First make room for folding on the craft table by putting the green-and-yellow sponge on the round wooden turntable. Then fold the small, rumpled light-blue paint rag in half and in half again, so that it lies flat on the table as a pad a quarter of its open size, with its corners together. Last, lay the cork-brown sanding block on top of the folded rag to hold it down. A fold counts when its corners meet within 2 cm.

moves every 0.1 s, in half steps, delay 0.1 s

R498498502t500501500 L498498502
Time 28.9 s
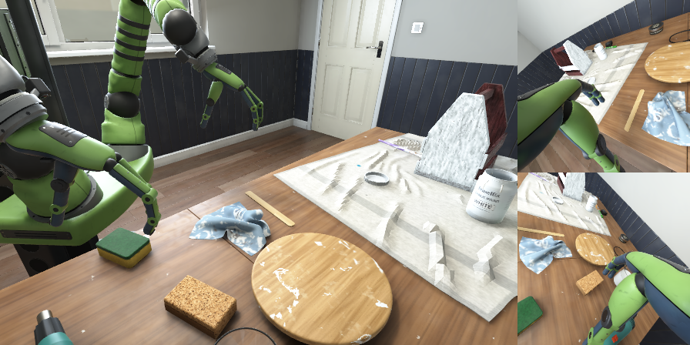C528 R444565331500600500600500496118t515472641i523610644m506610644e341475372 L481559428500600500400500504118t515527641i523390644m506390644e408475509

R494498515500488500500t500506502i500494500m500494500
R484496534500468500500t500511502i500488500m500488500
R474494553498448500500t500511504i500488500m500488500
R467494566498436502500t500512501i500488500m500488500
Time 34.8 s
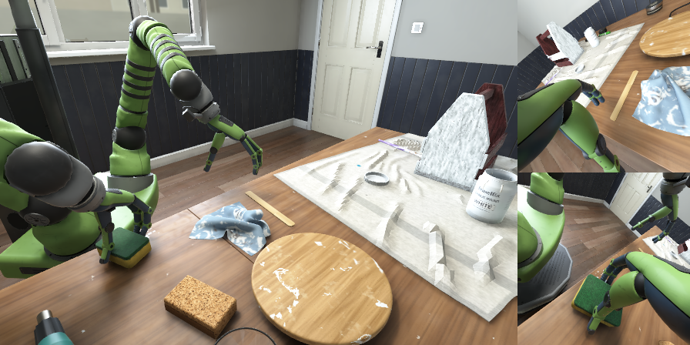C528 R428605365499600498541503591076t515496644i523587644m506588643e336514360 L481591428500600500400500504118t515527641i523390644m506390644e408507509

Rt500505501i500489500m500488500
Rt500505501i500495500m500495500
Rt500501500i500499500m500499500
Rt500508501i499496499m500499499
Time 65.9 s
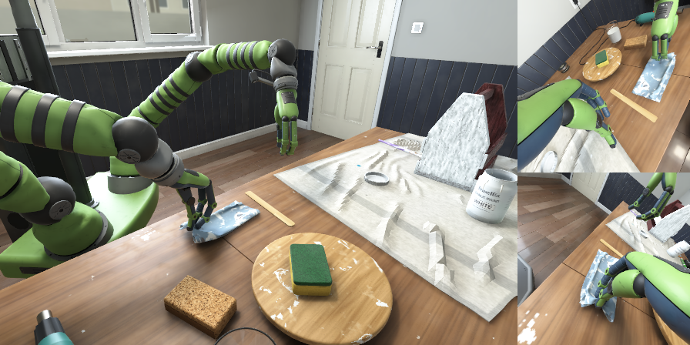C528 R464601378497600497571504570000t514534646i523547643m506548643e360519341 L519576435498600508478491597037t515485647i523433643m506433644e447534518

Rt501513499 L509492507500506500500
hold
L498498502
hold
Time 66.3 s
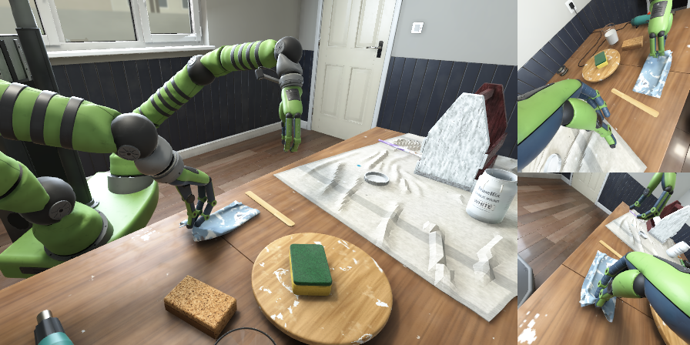C528 R464600379497600497571504570000t514534646i523547643m506548644e360519341 L521575437498600508482491598037t515485647i523433643m506433644e449537516

hold
R512486517493498507500
R528474533485498514500
R542462550480496520500
R549460557476496523500
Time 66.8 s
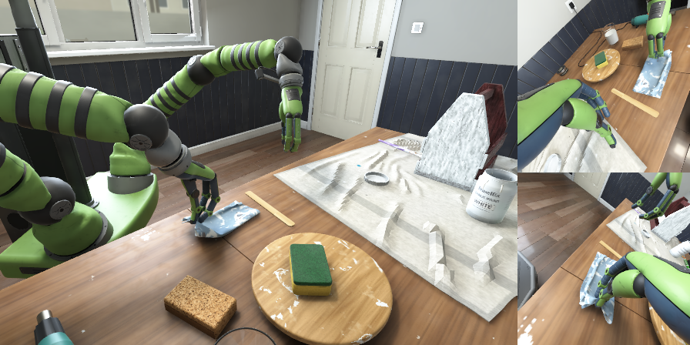C528 R466597381492599492570511570000t514534646i523547643m506548644e364516345 L521575437498600508482491598037t515485647i523433643m506433644e449537516

R551466561476496523500
R553478562474496521500e596452672
R556492564474496521500
R558504566474496523500
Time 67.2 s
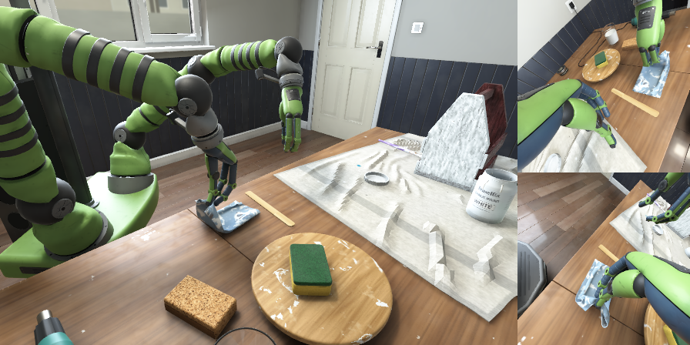C528 R475592391479595477565531569000t514534646i523547643m506548644e379505372 L521575437498600508482491598037t515485647i523433643m506433644e449537516

R560516566475496525500
R558528564473496525500
R551540557472496523500
R542548548474498521500
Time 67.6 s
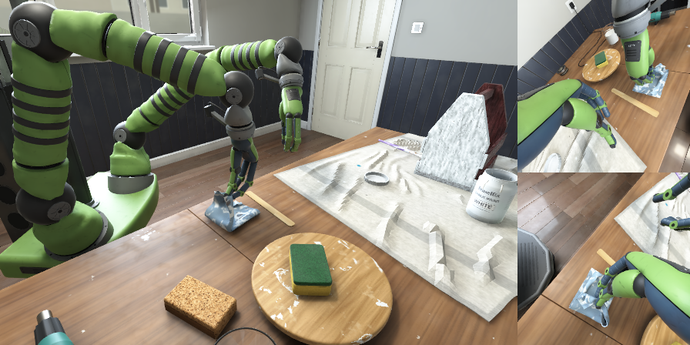C528 R484595401466586462558551564000t514535646i523547643m506548644e398505398 L521575437498600508482491598037t515485647i523433643m506433644e449537516

R528548535482498516500
R517542522m500496498
R507528511t501508500i499497499m500499499
Rt501496501i500507500m500508500
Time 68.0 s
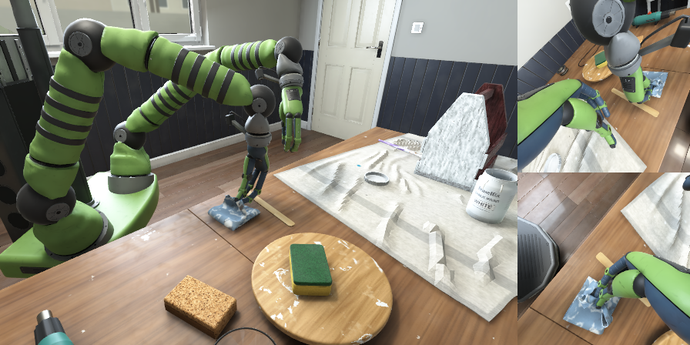C528 R489602406459578453552562559000t514535646i523547643m506548643e411511413 L521575437498600508482491598037t515485647i523433643m506433644e449537516

Rt500484501i500516501m500514500
Rt500481500i500516501m500515500
hold
hold
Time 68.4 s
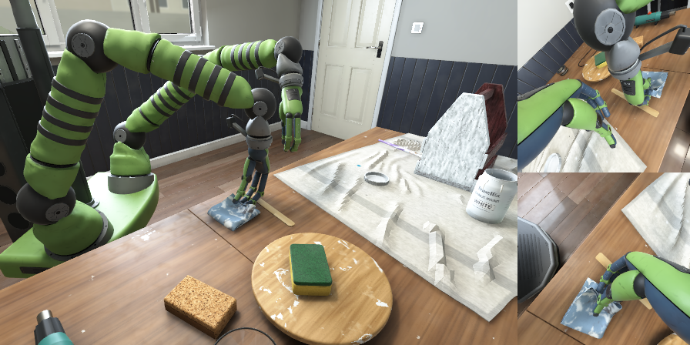C528 R489604407459578453552562559029t515519647i523563644m506563643e412512413 L521575437498600508482491598037t515485647i523433643m506433644e449537517

hold
hold
R498494502511500489500e484490482
R500490502529500475500
R498486500544502461500
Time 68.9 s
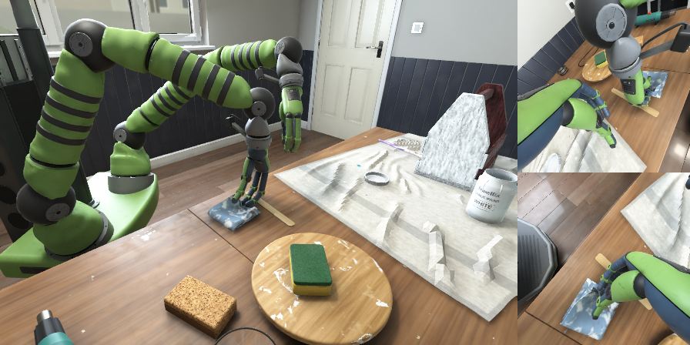C528 R490603407462581456553558561033t515517646i523565644m506565643e412512413 L521575437498600508482491598037t515485647i523433643m506433644e449537516

R498486498551500456500
R496488498551500454500
R498490500551500454500
R498492500548500458500
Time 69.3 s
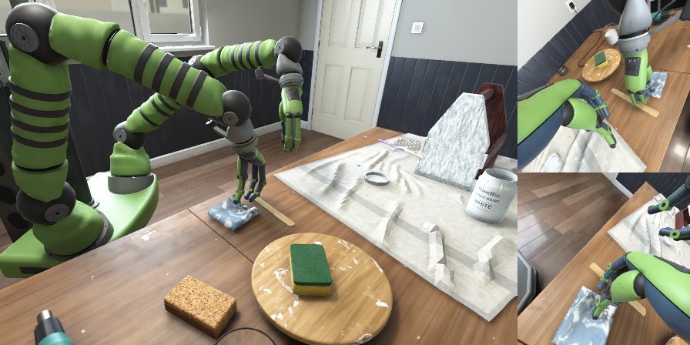C528 R491602408485597483564523573033t515517646i523565644m506565643e400506394 L521575437498600508482491598037t515485647i523433643m506433644e449537516

R500496502540500465500
R505504507527500475500
R512514515
R514518519
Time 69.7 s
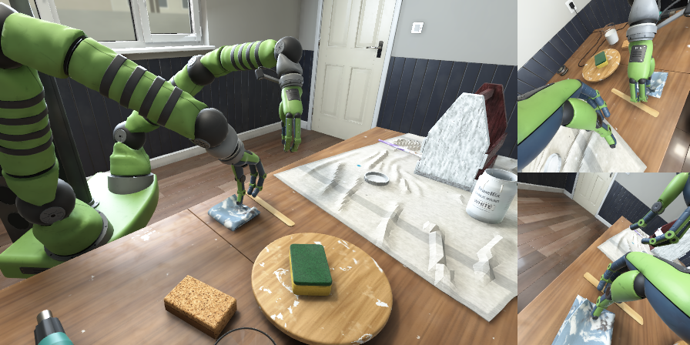C528 R493603410504600505566494575033t515517646i523565644m506565643e392506378 L521575437498600508482491598037t515485647i523433643m506433644e449537516

R514520519
R510514515
hold
hold
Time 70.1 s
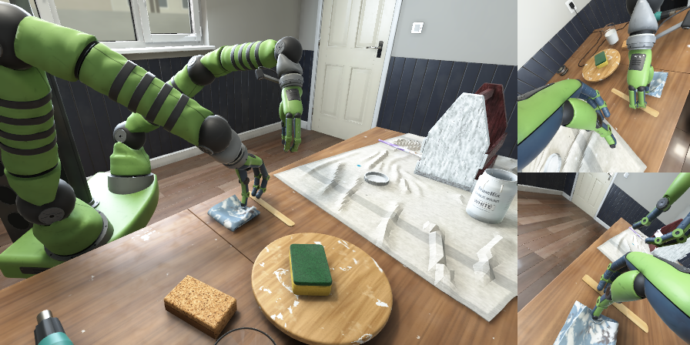C528 R495606413505600505566492575033t515517646i523565644m506565643e395506380 L521575437498600508482491598037t515485647i523433643m506433644e449537516

hold
R500474502
R500446500t500497500i500502500m500503500
R499414490t500491499i500508499m500509500
R493402471500498500500t500486499i500513500m500513501e462494484
